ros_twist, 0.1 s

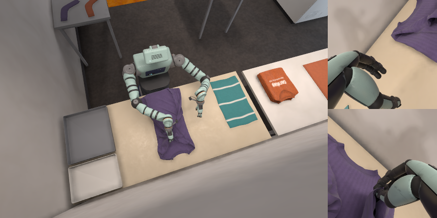R 759 -45 102, 17 -2 -99, 98 -14 17, 0, tips 11 41 101, 18 47 105, 2 47 104. L 618 245 144, 1 0 -100, -100 8 -1, 48, tips 13 -9 105, 18 -69 105, 3 -70 105. Base. Camera 937 -197 1430, -32 12 -94, 29 96 3

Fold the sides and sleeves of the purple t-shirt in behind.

right_twist: {linear: {x: 0.008, y: 0.073, z: -0.054}, angular: {x: -0.03, y: 0.04, z: 0.00}}
right_gripper: {position: 0.000}
right_thumb: {thumb_x: 0.000, thumb_y: 0.000, thumb_z: 0.000}
right_index: {index_x: 0.000, index_y: 0.000, index_z: 0.000}
right_middle: {middle_x: 0.000, middle_y: 0.000, middle_z: 0.000}
left_twist: {linear: {x: -0.050, y: 0.023, z: 0.000}, angular: {x: 0.00, y: 0.00, z: 0.00}}
left_gripper: {position: 0.048}
left_thumb: {thumb_x: 0.000, thumb_y: 0.000, thumb_z: 0.000}
left_index: {index_x: 0.000, index_y: 0.000, index_z: 0.000}
left_middle: {middle_x: 0.000, middle_y: 0.000, middle_z: 0.000}
cmd_vel: {linear: {x: 0.000, y: 0.000}, angular: {z: 0.00}}
